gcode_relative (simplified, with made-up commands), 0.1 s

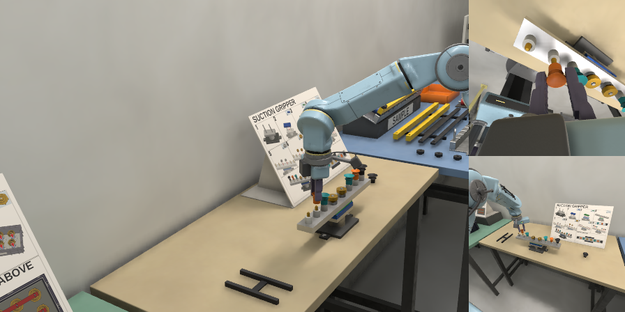R 614 113 146, 0 0 -100, 71 -71 0, 22. Base. Camera 28 1241 715, 56 -76 -34, -81 -58 -5

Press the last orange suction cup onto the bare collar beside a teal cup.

G91 G1 X-0.4 Y1.1 Z-1.5 A0.0 B0.0 C0.0 S0.4
